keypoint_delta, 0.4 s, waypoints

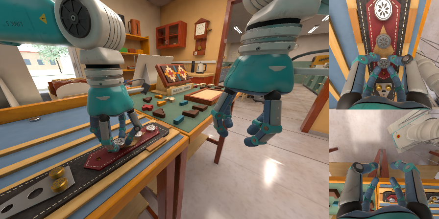R 138 114 175, 0 100 0, -100 0 -8, 40, tips 0 -27 123, 27 0 123, 0 27 123, -27 0 123. L -105 161 204, 0 100 0, 100 0 5, 26, tips 0 20 123, 21 0 123, 0 -19 123, -18 0 124. Base. Camera 1059, 0 38 92, 100 0 0

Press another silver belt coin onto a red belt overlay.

R500500500505500501496500500t500500501i500500500m500501500r500500500 L500505500486499498515499500t500498499i496501499m501503499r502501499
